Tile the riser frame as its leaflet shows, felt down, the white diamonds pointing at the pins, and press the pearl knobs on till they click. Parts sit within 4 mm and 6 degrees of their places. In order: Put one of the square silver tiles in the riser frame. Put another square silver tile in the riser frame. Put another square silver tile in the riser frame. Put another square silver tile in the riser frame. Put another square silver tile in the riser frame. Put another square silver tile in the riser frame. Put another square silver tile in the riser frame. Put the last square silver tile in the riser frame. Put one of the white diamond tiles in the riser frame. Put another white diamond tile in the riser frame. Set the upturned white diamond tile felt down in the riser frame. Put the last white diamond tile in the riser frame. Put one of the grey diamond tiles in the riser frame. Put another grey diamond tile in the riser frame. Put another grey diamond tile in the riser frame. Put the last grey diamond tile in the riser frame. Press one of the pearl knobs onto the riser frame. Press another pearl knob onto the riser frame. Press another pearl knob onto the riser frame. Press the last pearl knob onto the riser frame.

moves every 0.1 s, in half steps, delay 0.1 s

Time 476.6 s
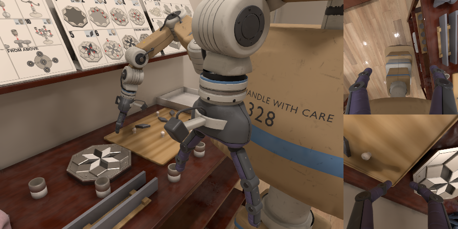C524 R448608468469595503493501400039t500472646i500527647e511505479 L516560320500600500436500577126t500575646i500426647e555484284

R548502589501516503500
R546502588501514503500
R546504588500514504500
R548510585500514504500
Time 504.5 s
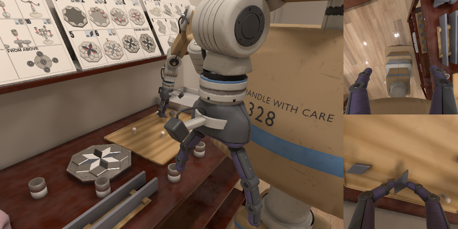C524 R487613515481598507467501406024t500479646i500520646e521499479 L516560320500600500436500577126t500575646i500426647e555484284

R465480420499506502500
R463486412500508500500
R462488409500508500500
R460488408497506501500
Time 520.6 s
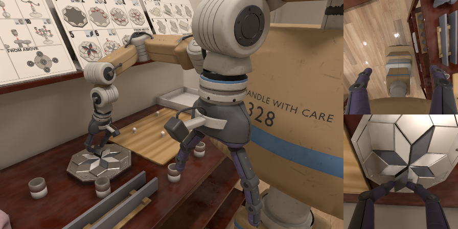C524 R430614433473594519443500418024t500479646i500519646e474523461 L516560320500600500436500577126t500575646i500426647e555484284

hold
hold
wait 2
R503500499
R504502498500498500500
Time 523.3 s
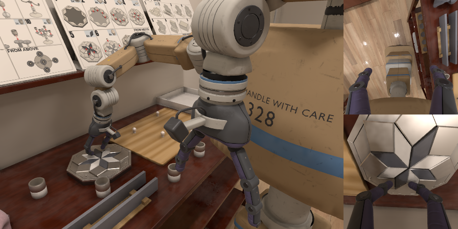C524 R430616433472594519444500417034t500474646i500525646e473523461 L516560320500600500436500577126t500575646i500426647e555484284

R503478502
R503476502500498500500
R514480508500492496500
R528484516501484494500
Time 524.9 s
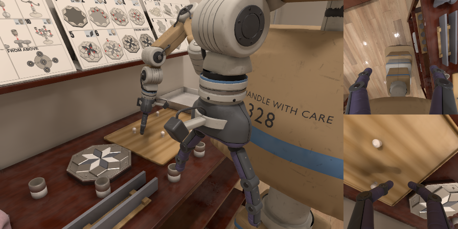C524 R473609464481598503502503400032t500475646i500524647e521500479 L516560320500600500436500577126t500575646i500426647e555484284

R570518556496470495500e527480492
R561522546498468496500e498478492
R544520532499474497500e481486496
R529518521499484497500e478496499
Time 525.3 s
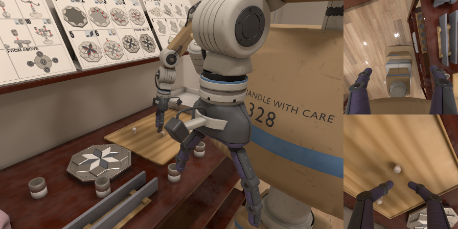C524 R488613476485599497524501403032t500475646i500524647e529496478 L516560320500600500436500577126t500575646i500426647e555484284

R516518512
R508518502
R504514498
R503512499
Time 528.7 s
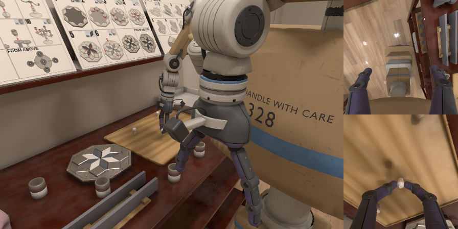C524 R491616479487599496531500405013t500485646i500514646e525496478 L516560320500600500436500577126t500575646i500426647e555484284

R492470482500486500500
R479468468500480500500
R465468452500476500500
R451476436500474500500
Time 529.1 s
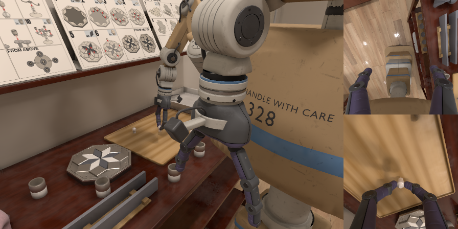C524 R488610474487599495541500409013t500485646i500514646e521490475 L516560320500600500436500577126t500575646i500426647e554484284

R442484423501474498500
R436490418500474500500
R436494415500474500500
R436496415500474500500
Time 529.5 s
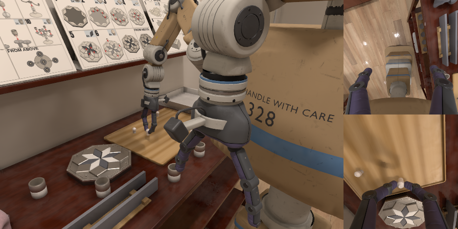C524 R473608456490599493559500420013t500485646i500514646e507489472 L516560320500600500436500577126t500575646i500426647e554484284

R437496416500474500500
R438496419499474502500
R438496419499472502500
R438496419499472502500
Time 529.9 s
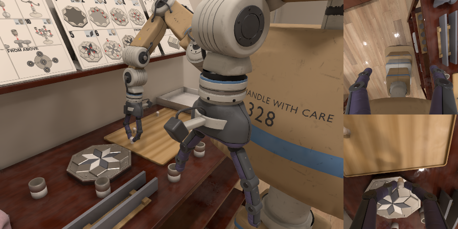C524 R460608439491599491574500433012t500485646i500514646e493496470 L516560320500600500436500577126t500575646i500426647e555484284

R438496419500474500500e435566484
R437498413500474500500
R436498411499474502500
R437500413499474502500
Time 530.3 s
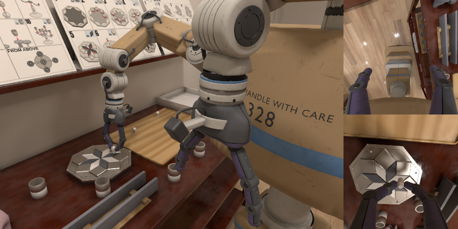C524 R448608424493599489584500446012t500485646i500514646e483506467 L516560320500600500436500577126t500575646i500426647e555484284

R439500417499474502500
R444500424499474502500
R453502437499474502500e452574438
R467504453501480503500
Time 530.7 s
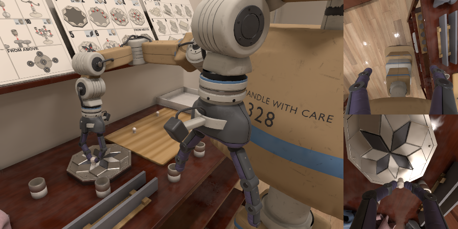C524 R434609407496599486594499465012t500485646i500514646e468529455 L516560320500600500436500577126t500575646i500426647e555484284

R478506467501486503500e473520462
R492510486
R498512496
R502512501
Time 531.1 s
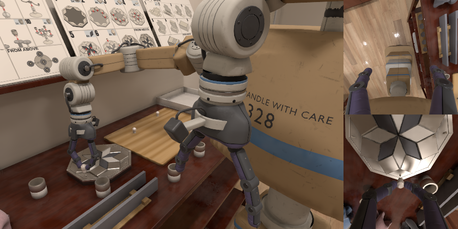C524 R430611403496599486596500471012t500485646i500514646e465532450 L516560320500600500436500577126t500575646i500426647e555484284

R502510501e498498496
R503506499
R504502500
hold
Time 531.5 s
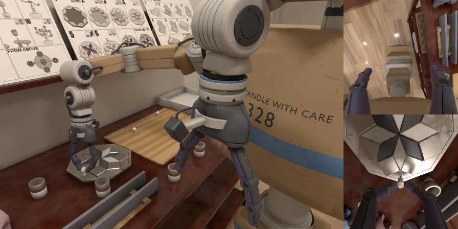C524 R430613403496599486596500471012t500485646i500514646e465532450 L516560320500600500436500577126t500575646i500426647e555484284

hold
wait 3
R502498501
R501500503
hold
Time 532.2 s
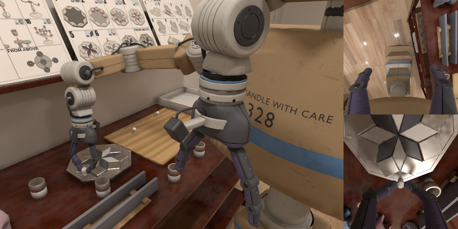C524 R430613403496599486596500471012t500485646i500514646e465532450 L516560320500600500436500577126t500575646i500426647e555484284

R503500499
hold
hold
hold
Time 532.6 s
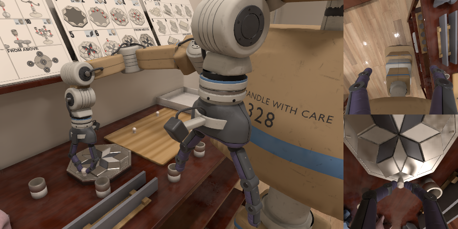C524 R430614403496599486596500471012t500485646i500514646e465532450 L516560320500600500436500577126t500575646i500426647e555484284

hold
hold
R504498500
hold
R502500501
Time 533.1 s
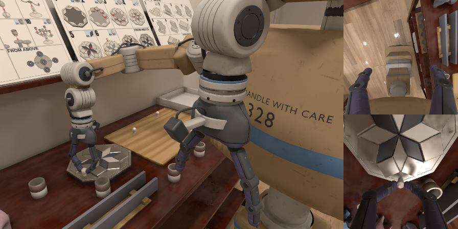C524 R430614403496599486596500471012t500485646i500514646e465532450 L516560320500600500436500577126t500575646i500426647e555484284

R502502501
hold
R503500499
R503500499
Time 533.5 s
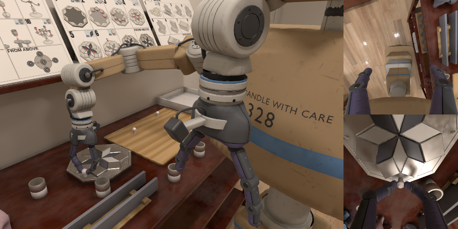C524 R430615403496599486596500471012t500485646i500514646e465532450 L516560320500600500436500577126t500575646i500426647e555484284

R503502499t500507497i500491497
hold
hold
hold
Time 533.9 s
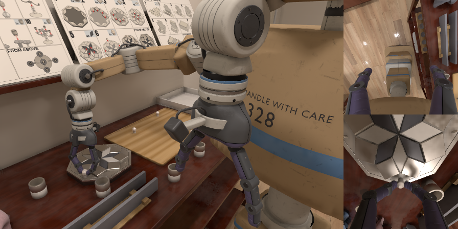C524 R430616403496599486596500471012t500485646i500514646e465533450 L516560320500600500436500577126t500575646i500426647e555484284

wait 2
Rt500513495i500481492
Rt500521490i500470484
Rt500525486i500464478
R503500499t500525486i500464478
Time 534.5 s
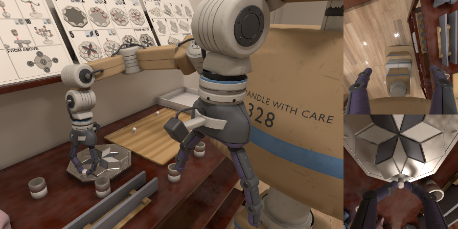C524 R430616403496599486596500471010t500486645i500514646e465533450 L516560320500600500436500577126t500575646i500426647e555484284

R503502499
Rt500524487i500463478
R503502499
R504504498
hold
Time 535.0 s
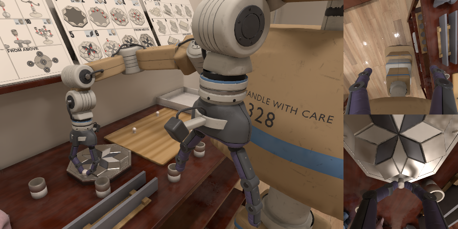C524 R430616403496599486596500470010t500487645i500514646e465533450 L516560320500600500436500577126t500575646i500426647e555484284

R503504499
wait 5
R504502498t500519491i500470485
R504500498t500514494i500476489
Rt500512495i500480491
R503498499t500510496i500483493
R503496499t500508497i500486495
R503496499t500508497i500488495
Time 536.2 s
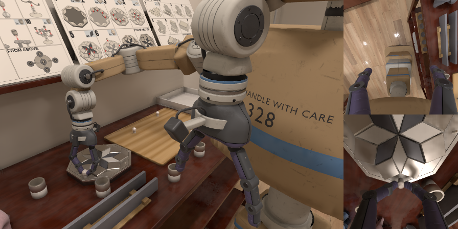C524 R430616403496599486596500471011t500486646i500514646e465533450 L516560320500600500436500577126t500575646i500426647e555484284

Rt500507497i500489496
hold
Rt500506498i500490497
hold
Rt500506498i500491497
hold
hold
R503496499
R503494499t500505498
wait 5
Rt500503499i500496498
Rt500499500i500499500
Rt500498500i500502500
Rt500496500i500504500
Rt500491500i500510500
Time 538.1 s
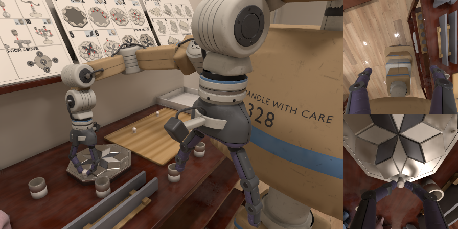C524 R430616403496599486596500471017t500483646i500516647e465533450 L516560320500600500436500577126t500575646i500426647e555484284

Rt500493500
Ri500506500
Ri500502500
hold
hold
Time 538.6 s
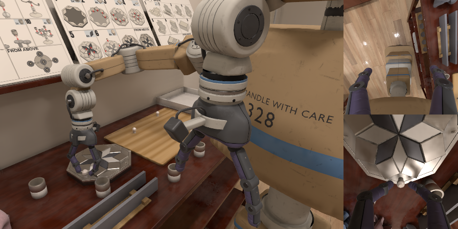C524 R430616403496599486596500471032t500476646i500524647e465533450 L516560320500600500436500577126t500575646i500426647e555484284

R503488502
R503478502
R503470499
R504468500
R509474512502508501500
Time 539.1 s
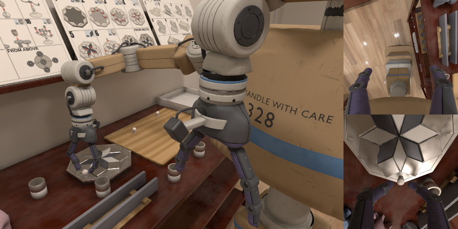C524 R430612403496599486596500471032t500476646i500524647e466531451 L516560320500600500436500577126t500575646i500426647e555484284

R515482529503518502500
R524486551505526503500
R529486567504530505500
R536488583504534505500
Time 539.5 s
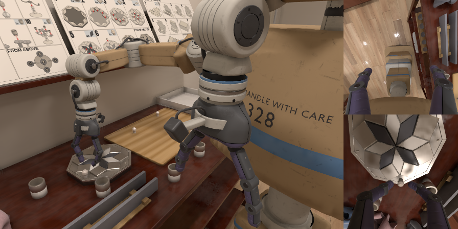C524 R433609409493599489592502460032t500476646i500524647e469527456 L516560320500600500436500577126t500575646i500426647e555484284

R540490592502534504500
R540490599502534505500
R542488600502534505500e568434543
R541490597502534505500
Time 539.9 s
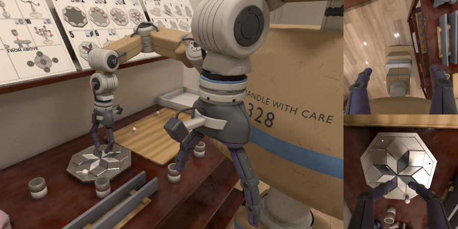C524 R440607427487599494579507439032t500476646i500524647e481513467 L516560320500600500436500577126t500575646i500426647e555484284

R541494597501534507500
R543496598501534507500
R546496597501534507500
R545496599500532509500
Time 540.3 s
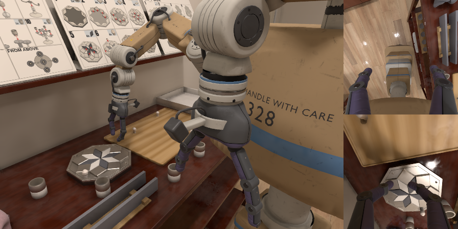C524 R449606450480598499559511420032t500476646i500524647e498500474 L516560320500600500436500577126t500575646i500426647e555484284

R543496603500532509500e569482516
R539496601500532509500
R539498601499532511500
R542496600499534511500
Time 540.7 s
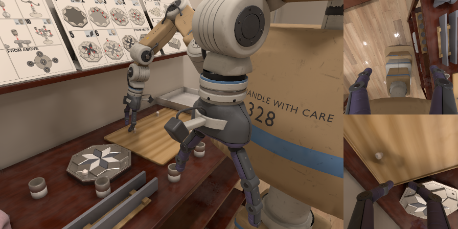C524 R456606468475597503540513410032t500476646i500524647e510497476 L516560320500600500436500577126t500575646i500426647e555484284

R543496594499532511500
R544496596499534511500
R541498597496532511500
R540502599496532511500e548526509
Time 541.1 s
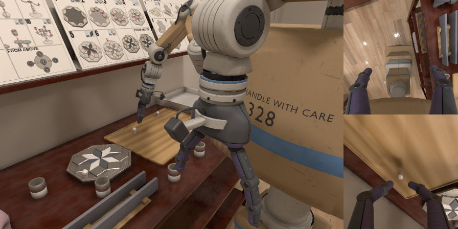C524 R466606491469595509513514402032t500476646i500524647e525497478 L516560320500600500436500577126t500575646i500426647e555484284

R540506599496532511500
R541506602498534512500
R543504598497532514500
R543502598495530513500
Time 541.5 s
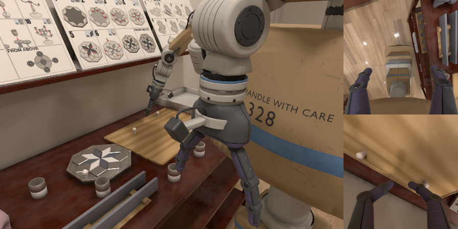C524 R473608512463592514489511401032t500476646i500524647e533504480 L516560320500600500436500577126t500575646i500426647e555484284

R541504597495530513500
R538514584495532513500
R530526565495530513500
R521528544496524511500
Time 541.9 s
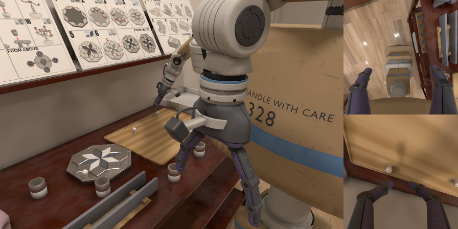C524 R480610529459589517470505405032t500476646i500524647e536511481 L516560320500600500436500577126t500575646i500426647e555484284

R512526528498516508500
R506522513
R501518503
R501516498
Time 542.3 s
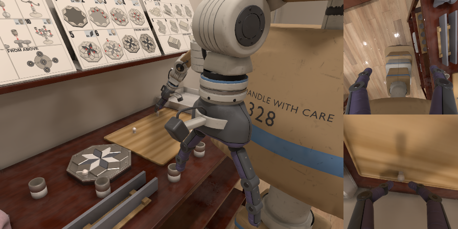C524 R483617536456587520458500409032t500476646i500524647e536521481 L516560320500600500436500577126t500575646i500426647e555484284

R502514497
R501510498
R501504498
R501500498
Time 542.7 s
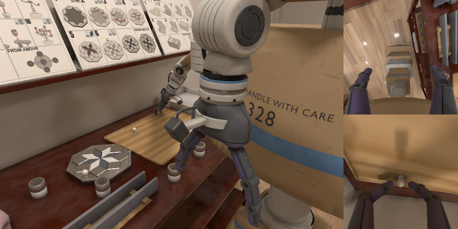C524 R482620536456587521458500409032t500476646i500524647e536523481 L516560320500600500436500577126t500575646i500426647e555484284

hold
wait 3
R499500502
R496502502
hold
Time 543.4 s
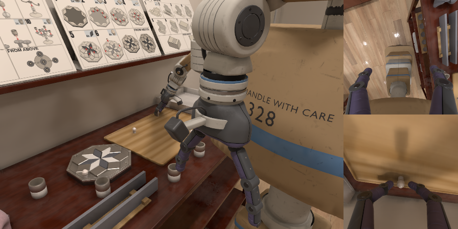C524 R482621536456587521458500409032t500476646i500524647e535524481 L516560320500600500436500577126t500575646i500426647e555484284

hold
hold
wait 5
Rt500505500i500494500
hold
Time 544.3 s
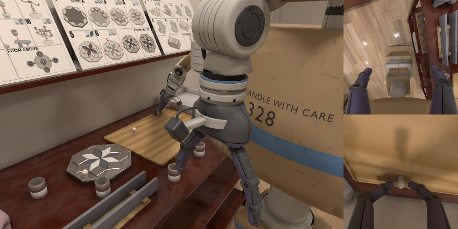C524 R482621537456587521458500409032t500476646i500524647e535524481 L516560320500600500436500577126t500575646i500426647e555484284

Rt500505500i500494500
Rt500505500i500494500
Rt500505500i500494500
Rt500505500i500494500
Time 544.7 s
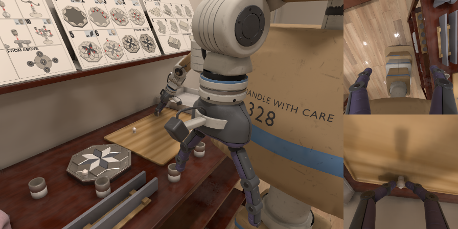C524 R482621537456587521458500409016t500483646i500516647e535524481 L516560320500600500436500577126t500575646i500426647e555484284

Rt500501500i500498499
Rt500503498i500494497
Rt500507497i500489495
hold
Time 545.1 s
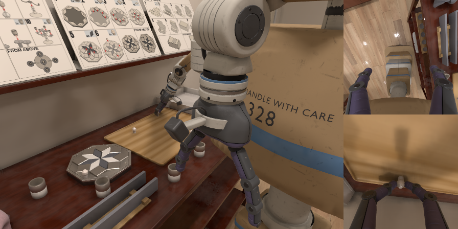C524 R482621537456587521458500409013t500484646i500514646e535524481 L516560320500600500436500577126t500575646i500426647e555484284

hold
hold
R501490498
R500480500
R500474500
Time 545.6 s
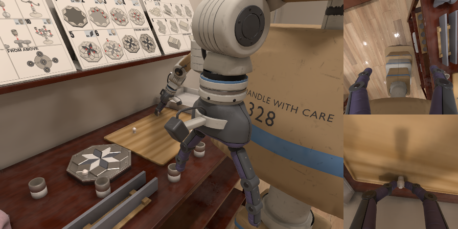C524 R481620536456587521458500409013t500485646i500514646e535523481 L516560320500600500436500577126t500575646i500426647e555484284

R499470497
R497468489e510484499
R492466482
R484464468499498502500
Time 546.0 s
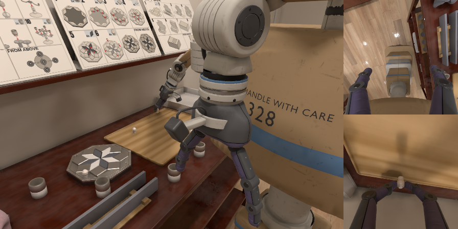C524 R481615536456587521458501409013t500485646i500514646e536520481 L516560320500600500436500577126t500575646i500426647e555484284

R473466455500496500500
R460474436500496500500
R452484422e488468498
R445488414499496502500e469458498
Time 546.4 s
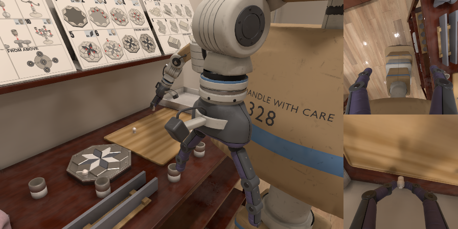C524 R475609527456587520460501409013t500485646i500514646e539513480 L516560320500600500436500577126t500575646i500426647e554484284

R445492414e456462500
R447494415
R448494413497496501500
R445494414
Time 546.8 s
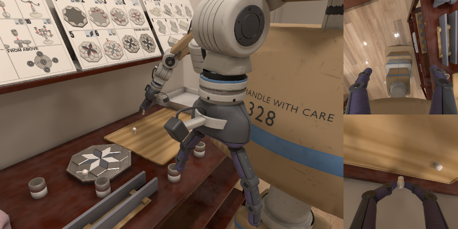C524 R463608509455587520461501408013t500485646i500514646e532506480 L516560320500600500436500577126t500575646i500426647e554484284

R443494415500496500500
R442496416500496500500
R444498416
R443498415500496500500
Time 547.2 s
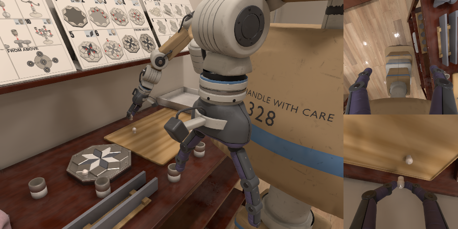C524 R451607492455587518463500407013t500485646i500514646e523505480 L516560320500600500436500577126t500575646i500426647e554484284

R444498413
R446498412500496500500e432524491
R446498412
R447498415
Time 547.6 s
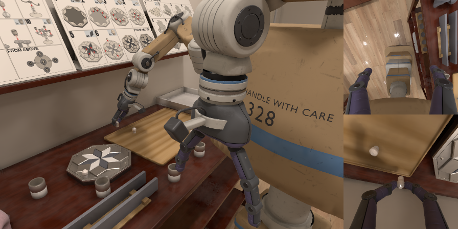C524 R439608473454587517466500406013t500485646i500514646e509508479 L516560320500600500436500577126t500575646i500426647e555484284

R445500414500498500500
R446500417500496500500
R447498415
R450498414499498502500
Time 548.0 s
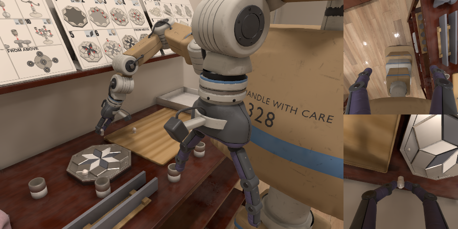C524 R427608456454587516468500405013t500485646i500514646e493513475 L516560320500600500436500577126t500575646i500426647e555484284

R451500417501498503500
R454500423502496501500
R461500432
R472504452500498500500i500491497
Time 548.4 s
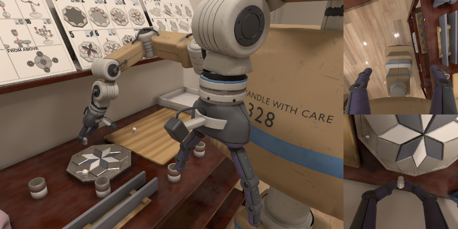C524 R416609438453587515470500405013t500485646i500514646e479520466 L516560320500600500436500577126t500575646i500426647e555484284

R482508467
R493510484
R500512496
R503512499
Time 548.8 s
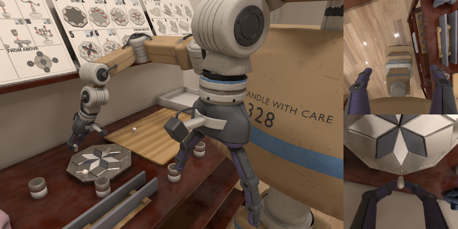C524 R411612431454587515470500405013t500485646i500514646e473524460 L516560320500600500436500577126t500575646i500426647e555484284

R503510499
R503506499
hold
R503498499
